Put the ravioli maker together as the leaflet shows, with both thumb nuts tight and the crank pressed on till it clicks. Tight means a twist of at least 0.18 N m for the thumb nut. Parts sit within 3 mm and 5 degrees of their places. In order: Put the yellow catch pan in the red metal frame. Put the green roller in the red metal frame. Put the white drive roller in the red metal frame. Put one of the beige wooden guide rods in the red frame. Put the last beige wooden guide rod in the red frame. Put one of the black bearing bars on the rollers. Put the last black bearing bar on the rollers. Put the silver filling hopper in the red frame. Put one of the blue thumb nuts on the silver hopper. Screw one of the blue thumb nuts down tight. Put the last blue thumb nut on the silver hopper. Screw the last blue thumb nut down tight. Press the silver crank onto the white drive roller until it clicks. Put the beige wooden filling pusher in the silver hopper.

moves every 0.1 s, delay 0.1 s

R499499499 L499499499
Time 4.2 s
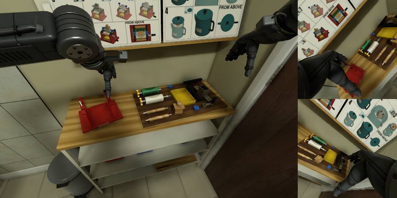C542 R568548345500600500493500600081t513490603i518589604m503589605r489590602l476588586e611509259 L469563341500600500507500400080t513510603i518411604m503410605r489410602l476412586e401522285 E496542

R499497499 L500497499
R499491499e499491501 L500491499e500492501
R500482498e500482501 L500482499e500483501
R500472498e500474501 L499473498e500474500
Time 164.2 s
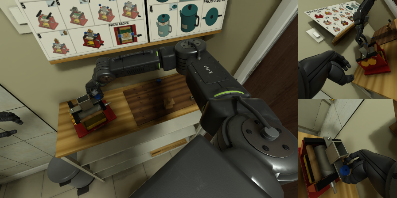C550 R438618356501600502408500540012t499523605i527557606m505538558r491535552l482534548e534560347 L385603307516589542468545417019t512477604i518444605m503445605r490444602l477442592e381563198 E462550

Rt506510499i495490498
Rt508511499i493489498
Rt509507500i495493498
Rt510506500i495494498
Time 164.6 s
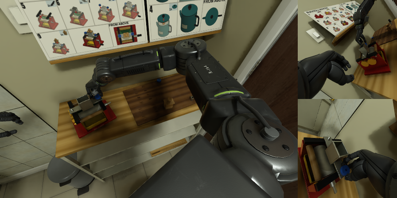C550 R438618356501600502408500540004t500528604i526551605m505538558r491535552l482534548e534560347 L385603307516589542468545417019t512477604i518444605m503445605r490444602l477442592e381563198 E462550

Rt511506499i495494497
Rt511507498i494494497
Rt511508497i493493497
Rt511508497i493493497
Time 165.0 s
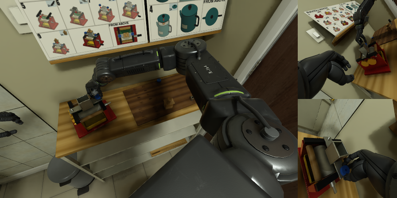C550 R438618356501600502408500540008t504525605i522554605m505538558r491535552l482534548e534560347 L385603307516589542468545417019t512477604i518444605m503445605r490444602l477442592e381563198 E462550

Rt511509497i494491497
Rt510510497i495490497
hold
Rt503499500i497501500
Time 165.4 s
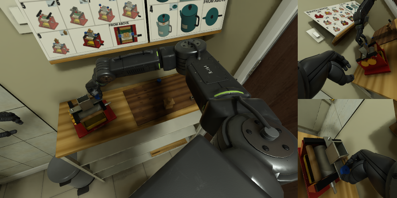C550 R438618356501600502408500540012t512523604i515557605m505538558r491535552l482534548e534560347 L385603307516589542468545417019t512477604i518444605m503445605r490444602l477442592e381563198 E462550

Rt502496500i499504500
Rt500495500i500504500
Rt495497500i506502500
R501500500t488501500i512498500
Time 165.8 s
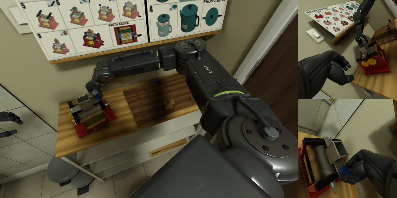C550 R438618356501600502408500540017t515520604i512560605m505538558r491535552l482534548e534560347 L385603307516589543468545417019t512477604i518444605m503445605r490444602l477442592e381563198 E462550

Rt484506500i515494500
Rt488508500i511493500
Rt496509499i504492499
Rt504510499i497490498
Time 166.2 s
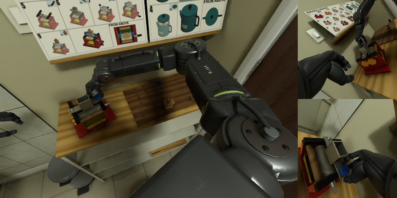C550 R438618356501600502408500540012t499523605i528556606m505538558r491535552l482534548e534560347 L385603307516589542468545417019t512477604i518444605m503445605r490444602l477442592e381563198 E462550

Rt508511499i493489498
Rt509507500i494492498
Rt509507500i495493498
Rt510507499i495494497
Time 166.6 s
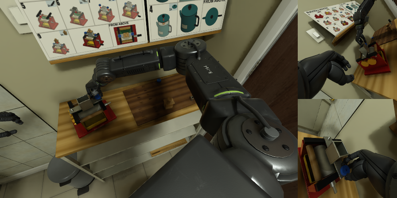C550 R438618356501600502408500540004t500527605i526551606m505538558r491535552l482534548e534560347 L385603307516589543468545417019t512477604i518444605m503445605r490444602l477442592e381563198 E462550

Rt510507498i494494497
Rt511507497i493494497
Rt511508497i492493497
Rt511509497i493492497
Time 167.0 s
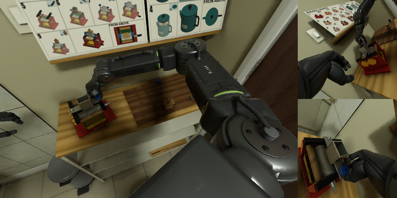C550 R438618356501600502408500540009t504524605i522554605m505538558r491535552l482534548e534560347 L385603307516589542468545417019t512477604i518444605m503445605r490444602l477442592e381563198 E462550

Rt510511497i495491497
Ri497490497
Rt503500500i497500500
Rt502497500i498503500
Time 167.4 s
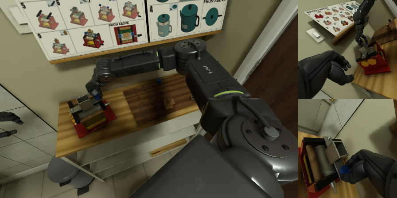C550 R438618356501600502408500540013t513522605i514557605m505538558r491535552l482534548e534560347 L385603307516589542468545417019t512477604i518444605m503445605r490444602l477442592e381563198 E462550

Rt501496500i499504500
Rt498497500i503503500
Rt490500500i509500500
Rt485504500i514496500
